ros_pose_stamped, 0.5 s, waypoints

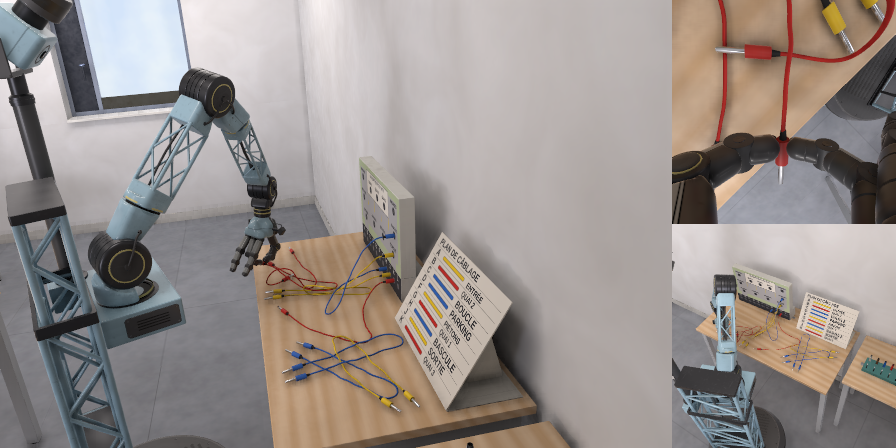R 542 236 58, -14 -5 -99, -92 -35 15, 6, tips 0 -16 158, 30 110 169, 0 13 160, -30 111 168. Base. Camera -82 -1439 888, 45 81 -37, 86 -51 -7
pose: {position: {x: 0.5419, y: 0.2363, z: 0.0581}, orientation: {x: 0.820, y: -0.567, z: -0.046, w: 0.060}}
gripper: {position: 0.0057}
thumb: {thumb_x: 0.0000, thumb_y: -0.0165, thumb_z: 0.1580}
index: {index_x: 0.0303, index_y: 0.1095, index_z: 0.1692}
middle: {middle_x: 0.0000, middle_y: 0.0126, middle_z: 0.1601}
ring: {ring_x: -0.0303, ring_y: 0.1105, ring_z: 0.1677}
base: {forward: 0.0000, left: 0.0000, turn_left: 0.000}

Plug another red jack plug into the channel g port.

pose: {position: {x: 0.6246, y: 0.1762, z: 0.0969}, orientation: {x: 0.594, y: -0.803, z: -0.055, w: 0.015}}
gripper: {position: 0.0000}
thumb: {thumb_x: 0.0000, thumb_y: -0.0060, thumb_z: 0.1516}
index: {index_x: 0.0303, index_y: 0.1127, index_z: 0.1669}
middle: {middle_x: 0.0000, middle_y: -0.0036, middle_z: 0.1505}
ring: {ring_x: -0.0303, ring_y: 0.1019, ring_z: 0.1726}
base: {forward: 0.0002, left: 0.0000, turn_left: 0.000}
